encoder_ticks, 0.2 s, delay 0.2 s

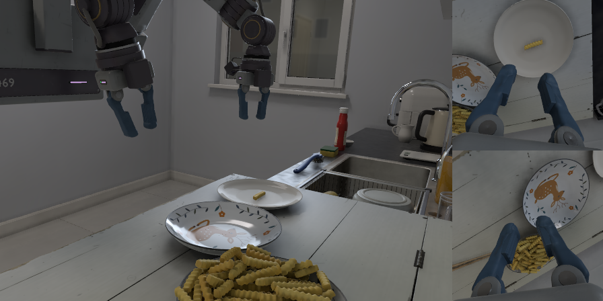R joints 140 15 47 108 32 -31 20, 389 -52 206, 11 26 -96, 19 94 28, 20. L joints 148 -1 -13 100 -11 -48 -37, 417 275 202, 0 0 -100, 57 82 0, 26. Torso joints 480. Camera 796 -464 297, -50 84 -22, 85 52 5
3642,2216,2578,3275,2407,1699,2278,20,3735,2041,1898,3190,1921,1497,1623,26,480

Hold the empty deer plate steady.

3539,2310,2536,3333,2323,1892,2288,20,3626,2026,1869,3145,1866,1565,1427,26,480
